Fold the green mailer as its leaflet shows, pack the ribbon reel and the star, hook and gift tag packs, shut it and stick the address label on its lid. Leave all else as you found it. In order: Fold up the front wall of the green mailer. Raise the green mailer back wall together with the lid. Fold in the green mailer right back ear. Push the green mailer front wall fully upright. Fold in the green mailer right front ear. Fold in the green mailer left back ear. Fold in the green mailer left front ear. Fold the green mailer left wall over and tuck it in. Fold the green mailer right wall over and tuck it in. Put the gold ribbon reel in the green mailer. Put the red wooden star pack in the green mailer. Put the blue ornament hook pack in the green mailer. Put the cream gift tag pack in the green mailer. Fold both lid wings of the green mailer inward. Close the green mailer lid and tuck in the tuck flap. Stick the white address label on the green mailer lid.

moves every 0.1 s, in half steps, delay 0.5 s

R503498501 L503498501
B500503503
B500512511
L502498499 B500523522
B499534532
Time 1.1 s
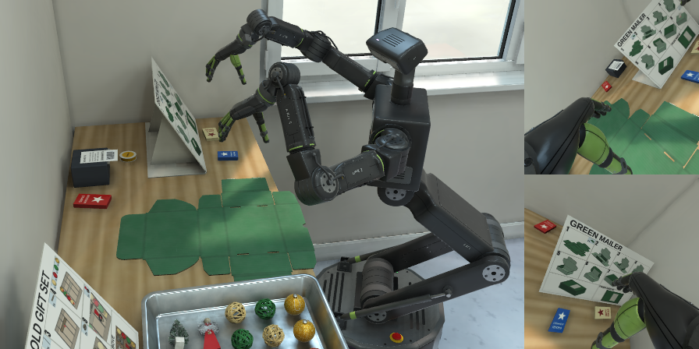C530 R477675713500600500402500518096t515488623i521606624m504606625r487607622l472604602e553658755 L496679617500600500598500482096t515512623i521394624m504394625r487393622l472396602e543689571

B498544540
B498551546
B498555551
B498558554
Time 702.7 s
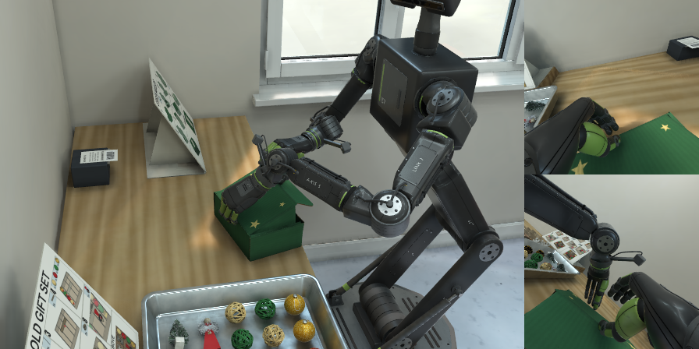C530 R517699599449576460440435453045t515517625i521577625m504577626r487578621l472580610e560711700 L489717582487591539589493544006t515464624i521443626m504442626r488442622l472440609e581683532

Rt499487501i500510500m500509500r500509500l501507500 L501498502499500498500
Rt499485500 L498496501
R500496500t500486500 L496492500500500496500t498504500
R497492499l500503500 L493490499501502493500t499502500
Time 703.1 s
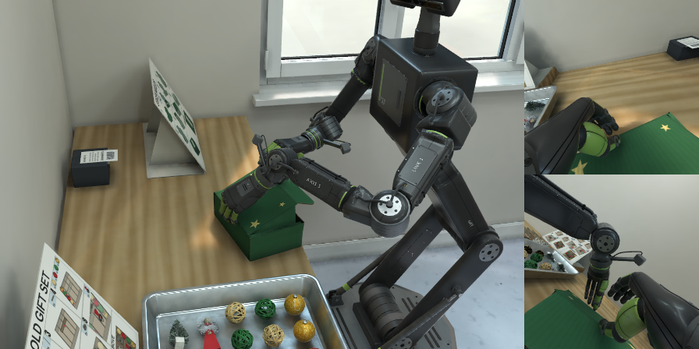C530 R517699599448575459441434454043t515519624i521577625m504577626r487578621l472580610e560711700 L489717582487591539589493544007t515464624i521443626m504442626r488442622l472440609e581683532

R495486498t500494500 L489490496501502493500t500499500
R495482498t500497500 L487494496502500495500t501497500
R495480498500500500500t500499500 L487498496502500495500t501497500
R496478500t500502500 L487500497500500496500
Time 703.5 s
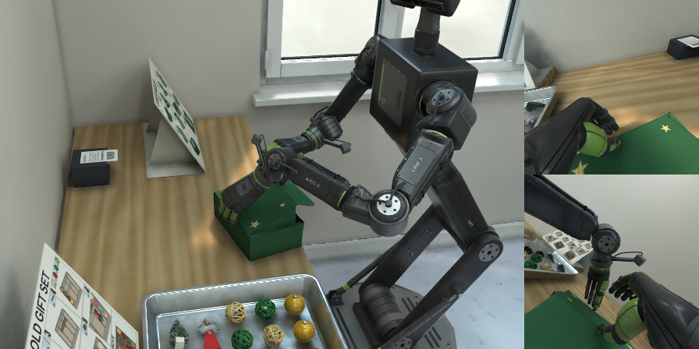C530 R517699599448575459441434454062t515508624i521586626m504585626r487586622l473587610e560711700 L489717582489591539589492544009t515466625i521443626m504442626r488442622l472440609e581682532

R496476500501500497500t500503500 L488502499500500496500
R496478497503500496500t500504500 L489504501500500496500
R498480496t500503500 L491506500501500493500
R499480498501502497500t500503500 L494508501501500493500
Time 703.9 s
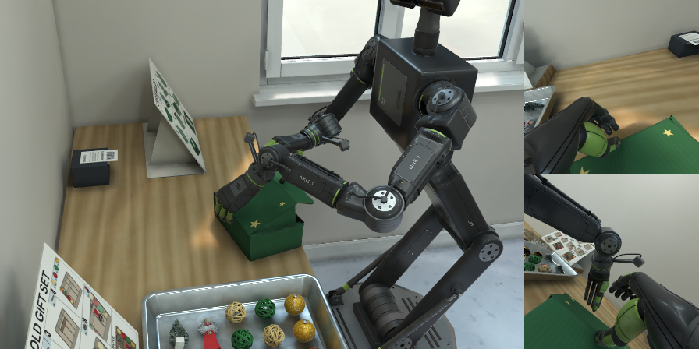C530 R516696598448575459441434454070t515501624i521586625m504586626r487586621l473589609e559710699 L486716581494591540589487544008t514466625i521443626m504442626r488442622l472440609e578681534

R500480500503502496500 L496510502499502494500
R503480501504502496500 L500512500499500494500
R503478501503502496500e481486485 L501512502500500496500
R504480500503500496500 L500512504501500497500
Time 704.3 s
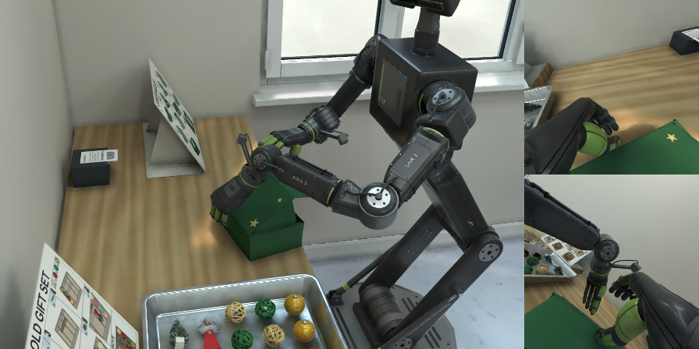C530 R515692597450577460440436453066t515505624i521586625m504586626r487586621l473589609e556708696 L484717580497591540589483543007t515464625i521443626m504442626r488442622l472440609e575680536

R506480504504500494500 L500512504500500496500
R509482504505502493500 L501512502
R514486506507502492500 L500508500499500498500
R517492507507502492500 L503506501499500498500
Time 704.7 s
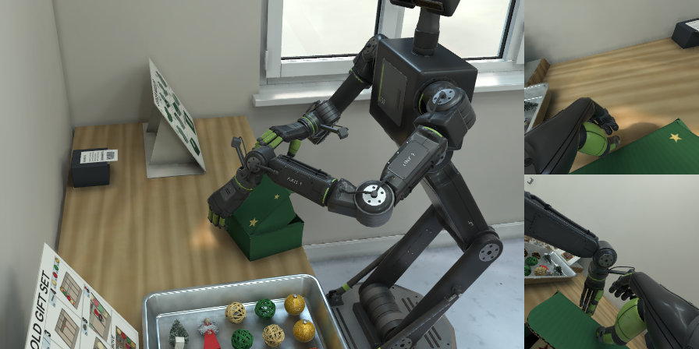C530 R515688597452579463437439452064t515507624i521586625m504586626r487586621l473589609e553707692 L483720580503591541588478543007t515464625i521443626m504442626r488442622l472440609e573679537

R518496509505502493500 L502502504
R516498510504502496500
R514498511503500496500 L501498502
R511498508501500497500
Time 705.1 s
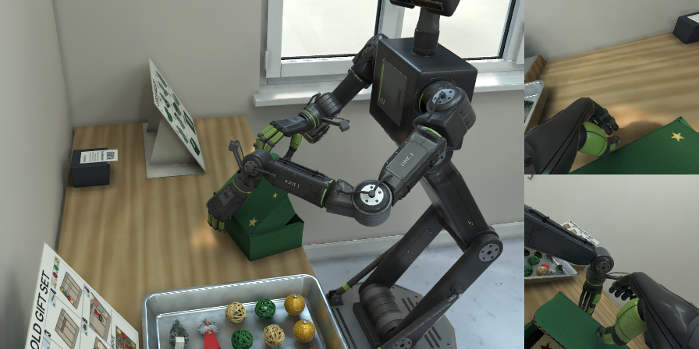C530 R516685597455582466434443451064t515507624i521586625m504586626r487586621l473589609e550704689 L483723580505591541587476543007t515464625i521443626m504442626r488442622l472440609e572680539

R507500505
hold
hold
hold
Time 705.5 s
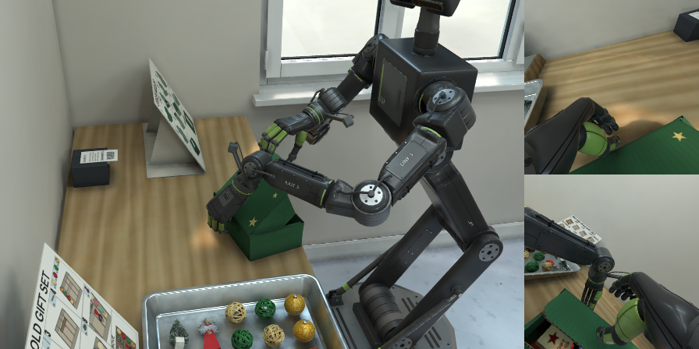C530 R519685599458586470431449449064t515507624i521586625m504586626r487586621l473589609e550704686 L483724581506591541587476543007t515464625i521443626m504442626r488442622l472440609e572680539

R502502504502500499500 L504498503
R500506504 L506498504
R500510504
R500512504 L504496503
R500512504 L504496503
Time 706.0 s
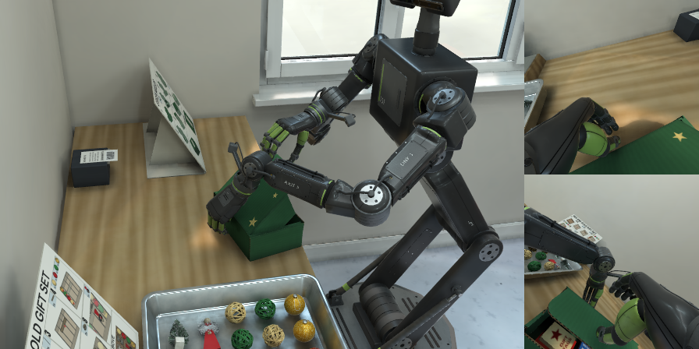C530 R521685599459586470430449449064t515507624i521586625m504586626r487586621l473589609e550704686 L483724580506591541587476543007t515464625i521443626m504442626r488442622l472440609e572680539

R502512504500502500500
R502512504
R504514503
R504514504
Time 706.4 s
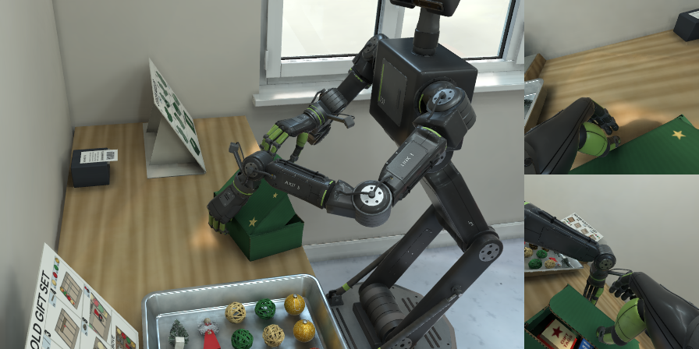C530 R520687600460587471430450449064t515507624i521586625m504586626r487586621l473589609e550704686 L483724581506591541587476543007t515464625i521443626m504442626r488442622l472440609e572681539

R504514504
R502514504
R501516502
R501516502
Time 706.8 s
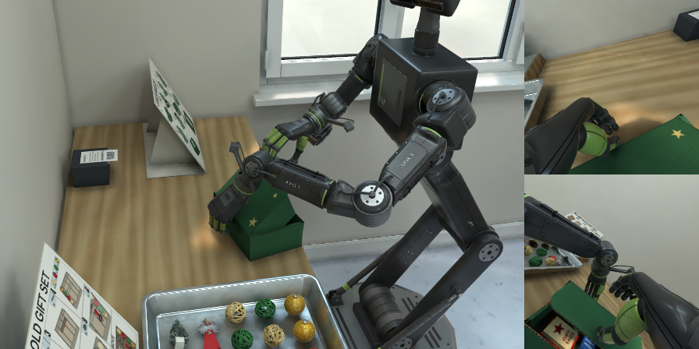C530 R520690600460587471430450449064t515508624i521586625m504586626r487586621l473589609e552706688 L484724581506591541587476543007t515464625i521443626m504442626r488442622l472440609e572681539

R499516503
R498514501
R498512501t499500501
R498510501
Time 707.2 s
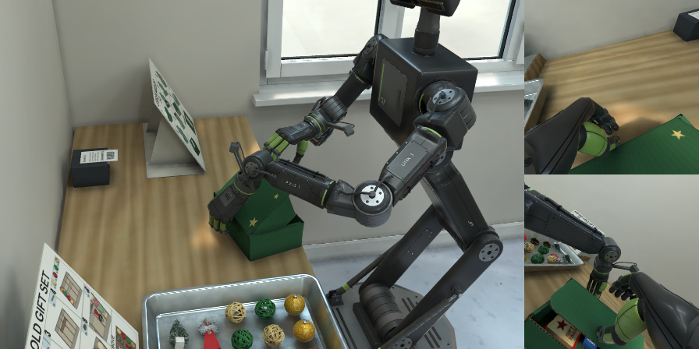C530 R521693600460587471430450449064t516508624i521586625m504586626r487586621l473589609e554707690 L484724581506591541587476543007t515464625i521443626m504442626r488442622l472440609e572681539

R498508501
R501504502t499502500
hold
hold
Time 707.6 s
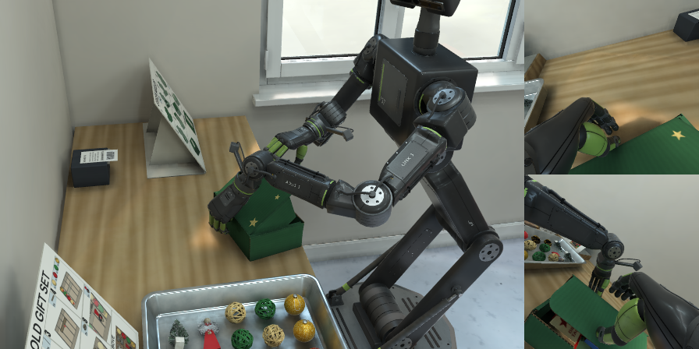C530 R521697600460587471429450449065t515507624i521586625m504586626r487586621l473589609e555708692 L484724581506591541587476543007t515464625i521443626m504442626r488442622l472440609e572681539

hold
R501500502t499502500
R500502500t499502499
R500506500
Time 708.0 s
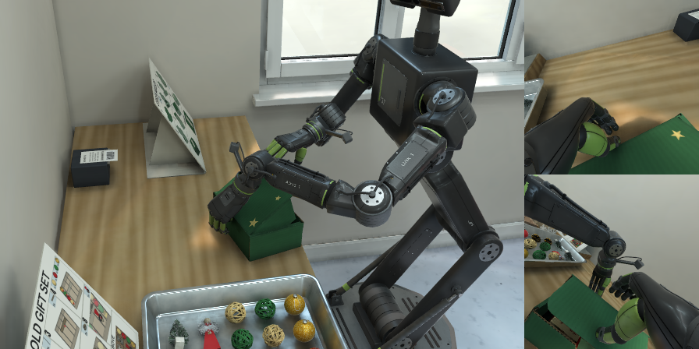C530 R520698600460587471429450449065t515506625i521586625m504586626r487586621l473589609e556708692 L484724581506591541587476543007t515464625i521443626m504442626r488442622l472440609e572681539

R498508501500498500500t500502499e496496509
R498508501
R497506499
R498506501499500503500
R498506501t501502501 Lt501500500
R497506499
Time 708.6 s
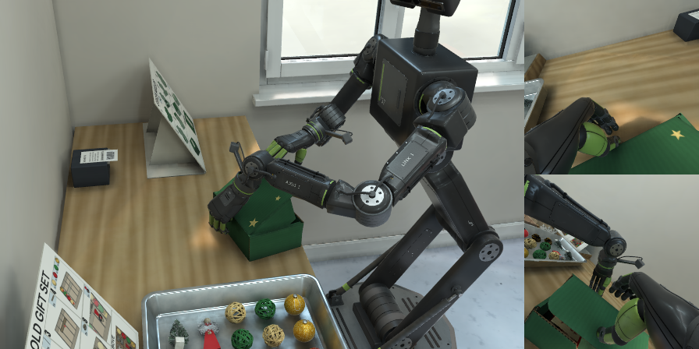C530 R520699600460587471429450449064t514507624i521586625m504586626r487586621l473589609e556709693 L484724581506591541587476543007t515464625i521443626m504442626r488442622l472440609e572681539

R495506498t501503501
R495506498
R497506499 Lt500501500
R497504499t501504500
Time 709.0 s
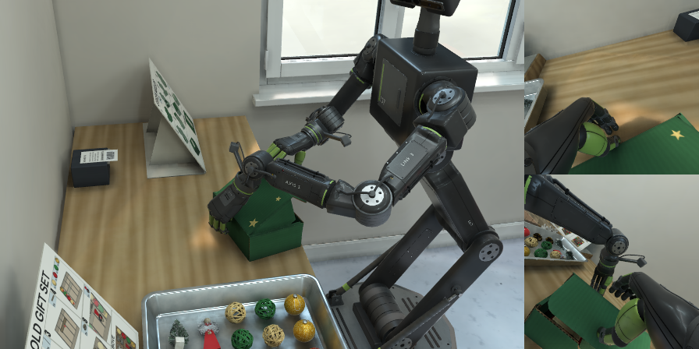C530 R520701600460587471430450449064t514507624i521586625m504586626r487586621l473589609e556708694 L484724581506591541587476543007t515464625i521443626m504442626r488442622l472440609e572680539

hold
R498500501 Lt500502500
R500500500
hold
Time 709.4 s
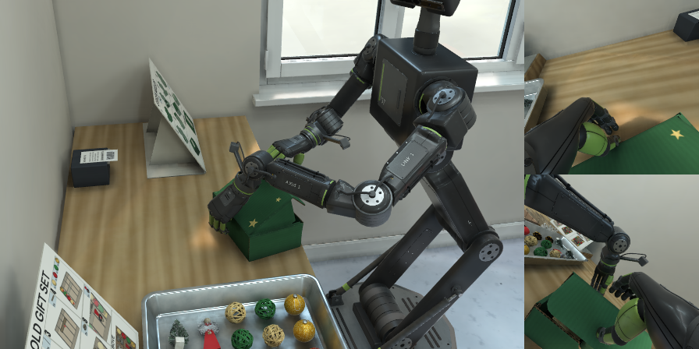C530 R519702599460587471430450449065t515506624i521586625m504586626r487586621l473589609e556709694 L484724581506591541587476543006t515463624i521443626m504442626r488442622l472440609e572680539

Lt499503501
Rt501504500
R498500501500500500500 Lt499504501
R498500501501500497500
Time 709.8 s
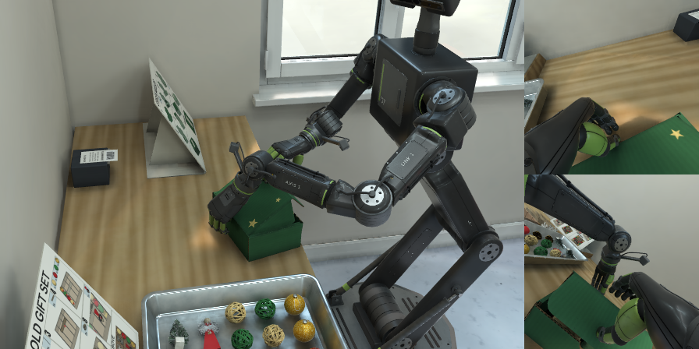C530 R518703599460587471430450449064t515507624i521586625m504586626r487586621l473589609e556709694 L484724581506591541587476543005t515462624i521443626m504442626r488442622l472440609e572680539

R496502500502500495500
R495502498502500495500 Lt499504501
R495502498504500496500 Lt499505501
R496502497504500496500
R496502496504500494500
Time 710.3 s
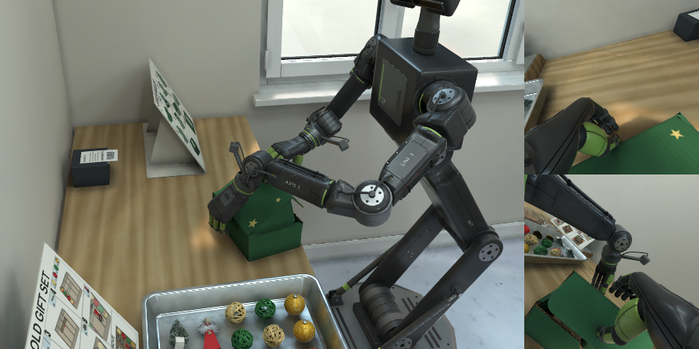C530 R518703599460587471430451448064t515507624i521586625m504586626r487586621l473589609e556709694 L483724581506591541587476543005t515462624i521443626m504442626r488442622l472440609e572680539

R494504496504500494500t499504500
R494504496504500494500 Lt499505501
R495502498504500496500
R495502498504500496500
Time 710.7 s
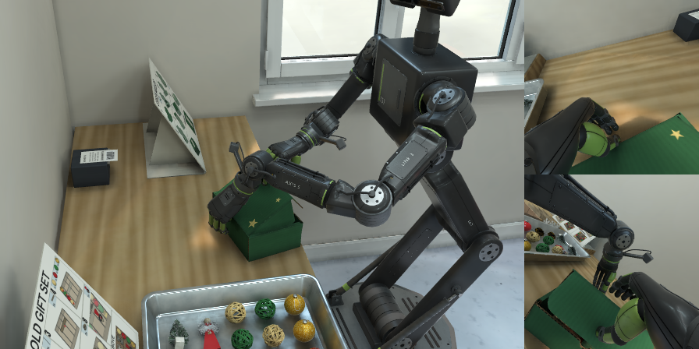C530 R517704599464590474428456447064t516507624i521586625m504586626r487586621l473589609e555708693 L483724581506591541587476543005t515463624i521443626m504442626r488442622l472440609e572680539

R493504499504500494500 Lt499506501
R492504497502500495500
R494502496503500496500
R495502498503500496500
